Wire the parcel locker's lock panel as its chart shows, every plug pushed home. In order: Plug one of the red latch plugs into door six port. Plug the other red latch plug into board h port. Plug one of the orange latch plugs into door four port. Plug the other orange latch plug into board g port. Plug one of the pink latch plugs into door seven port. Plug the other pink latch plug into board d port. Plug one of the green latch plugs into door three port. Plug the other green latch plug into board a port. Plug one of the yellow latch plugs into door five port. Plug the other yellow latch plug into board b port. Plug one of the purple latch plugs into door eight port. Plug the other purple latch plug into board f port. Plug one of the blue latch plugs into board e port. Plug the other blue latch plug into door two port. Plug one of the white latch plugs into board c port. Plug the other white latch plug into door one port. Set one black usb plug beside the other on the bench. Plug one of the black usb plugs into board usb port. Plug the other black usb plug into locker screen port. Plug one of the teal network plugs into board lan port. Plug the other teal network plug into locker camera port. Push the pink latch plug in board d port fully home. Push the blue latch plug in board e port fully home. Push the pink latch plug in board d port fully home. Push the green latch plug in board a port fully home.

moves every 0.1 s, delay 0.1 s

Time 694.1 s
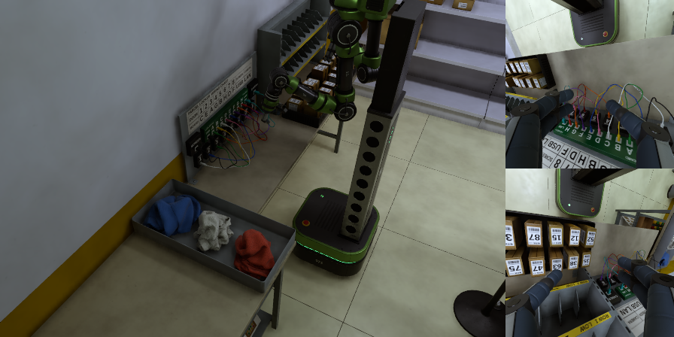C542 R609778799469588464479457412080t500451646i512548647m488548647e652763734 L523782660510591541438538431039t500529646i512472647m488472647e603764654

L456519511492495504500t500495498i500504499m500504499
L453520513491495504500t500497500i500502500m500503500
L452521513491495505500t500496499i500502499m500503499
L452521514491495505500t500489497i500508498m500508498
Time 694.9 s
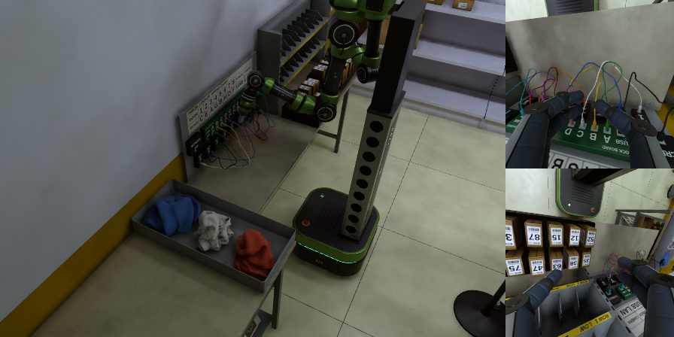C542 R609778799469588464479457412080t500451646i512548647m488548647e652763734 L489797669499598522445517419013t500515644i512484645m488484646e581764656

L453521515492495505500t500504502i500498501m500498501
L453521514492495505500i500499501
L455520514492495504500
L459518513493496504500
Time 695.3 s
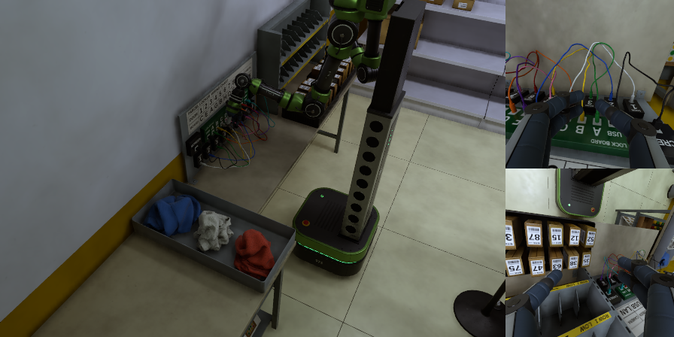C542 R609778799469588464479457412080t500451646i512548647m488548647e652763734 L475803673494599514448509415018t500518645i512483646m488483646e569762660

L464517513494496503500
L471516511496497503500
L477515510497498502500
L484513507
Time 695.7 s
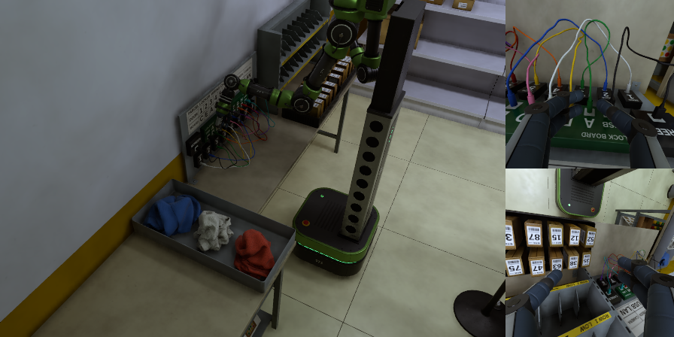C542 R609778799469588464479457412080t500451646i512548647m488548647e652763734 L463809677491599507452502412019t500518646i512483647m488483646e559758664

L488510506
L494507504
hold
hold
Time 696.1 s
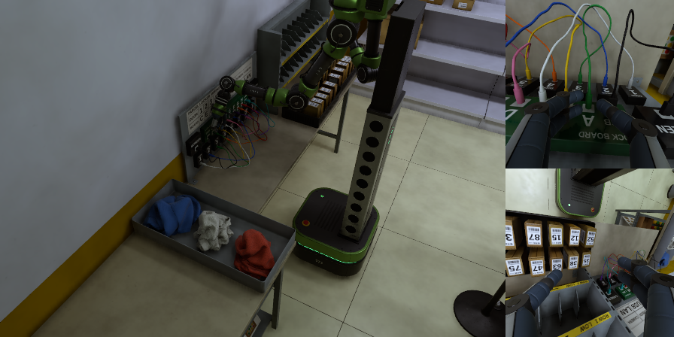C542 R609778799469588464479457412080t500451646i512548647m488548647e652763734 L459813679490599506452500412019t500518646i512483647m488483646e556757665

hold
hold
L500505500
L498512501
L497516501500500501500
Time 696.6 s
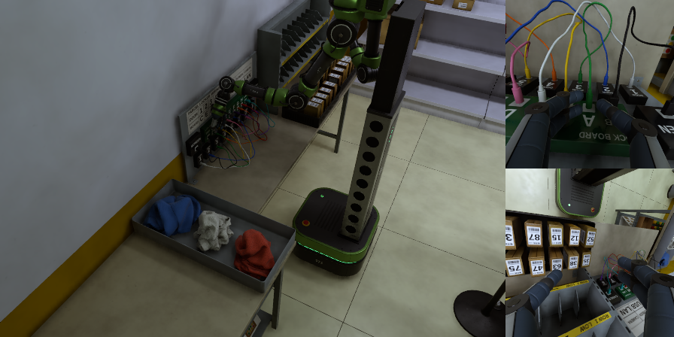C542 R609778799469588464479457412080t500451646i512548647m488548647e652763734 L459814679490599506452500412019t500518646i512483647m488483646e555757665

L497517502
L498513501
L499509501
L500505500
